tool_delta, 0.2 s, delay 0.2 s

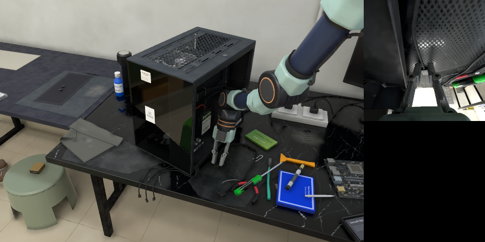R 143 768 833, -16 93 -32, 90 0 -43, 16. Base. Camera 789, 1 58 82, 100 -1 0

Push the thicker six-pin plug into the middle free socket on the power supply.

R500499501500501500492
